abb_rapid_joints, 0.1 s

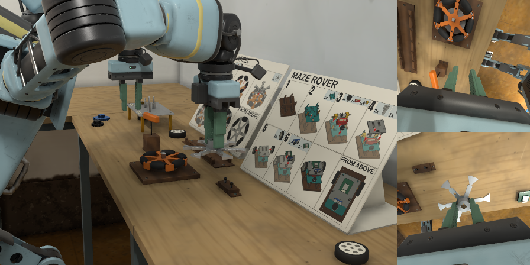R joints 15 115 24 116 114 -84 33, 420 -402 172, 0 0 -100, 0 -100 0, 27. L joints 140 18 -88 116 -71 89 6, 373 20 162, 0 0 -100, -100 3 0, 26. Torso joints 330. Base. Camera 19 -1226 430, 39 88 -26, 91 -40 2
T_ROB_R: MoveAbsJ [15.1,115.4,23.8,115.6,114.0,-83.9,33.2], vmax, fine, tool0;
T_ROB_R: g_MoveTo 27.2;
T_ROB_L: MoveAbsJ [140.5,18.5,-88.3,116.1,-71.3,89.0,6.3], vmax, fine, tool0;
T_ROB_L: g_MoveTo 26.5;
Set_torso [330.0];
Set_base [0.0,0.0,0.0];

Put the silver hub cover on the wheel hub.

T_ROB_R: MoveAbsJ [15.1,115.6,23.9,115.6,114.0,-83.9,33.3], vmax, fine, tool0;
T_ROB_R: g_MoveTo 21.2;
T_ROB_L: MoveAbsJ [140.5,18.6,-88.3,116.2,-71.4,89.0,6.2], vmax, fine, tool0;
Set_base [0.1,31.7,0.9];
